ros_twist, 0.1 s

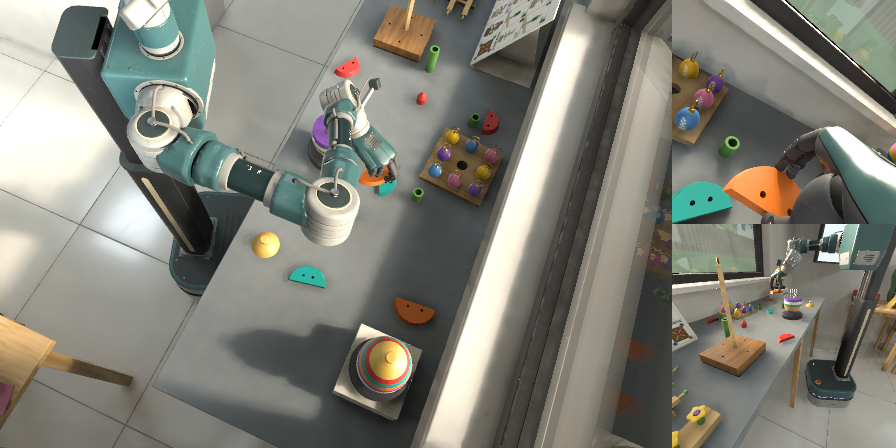R 499 -43 943, 9 -7 -99, 79 -60 11, 43, tips 15 18 124, 24 76 125, 7 76 126, -10 43 56, -22 42 51. Base. Camera 384 -653 2061, 1 38 -93, 100 5 4

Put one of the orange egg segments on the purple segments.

twist: {linear: {x: -0.070, y: 0.098, z: 0.157}, angular: {x: -0.06, y: 0.00, z: 0.36}}
gripper: {position: 0.028}
thumb: {thumb_x: 0.000, thumb_y: 0.000, thumb_z: 0.000}
index: {index_x: 0.000, index_y: 0.000, index_z: 0.000}
middle: {middle_x: 0.000, middle_y: 0.000, middle_z: 0.000}
ring: {ring_x: 0.000, ring_y: 0.000, ring_z: 0.000}
little: {little_x: 0.000, little_y: 0.000, little_z: 0.000}
cmd_vel: {linear: {x: 0.000, y: 0.000}, angular: {z: 0.00}}
